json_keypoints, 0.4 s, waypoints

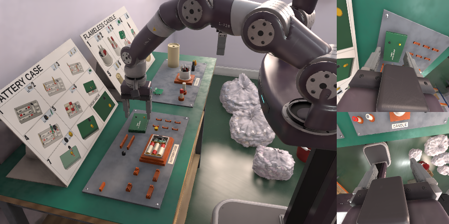R 276 -309 999, 0 0 -100, 0 -100 0, 94. L 538 -7 851, 0 0 -100, -100 -7 0, 66. Camera 295 755 1418, 14 -80 -58, -98 -18 0
{"right": {"points": [276.1, -308.9, 1118.5, 275.8, -251.7, 998.6, 275.8, -365.7, 998.4]}, "left": {"points": [538.1, -7.3, 971.0, 495.1, -10.0, 851.0, 581.1, -3.7, 851.0]}}

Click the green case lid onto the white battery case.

{"right": {"points": [276.0, -308.8, 1118.6, 275.9, -251.5, 998.7, 275.7, -365.5, 998.5]}, "left": {"points": [535.3, -7.4, 942.6, 492.4, -10.3, 822.6, 578.3, -3.8, 822.7]}}
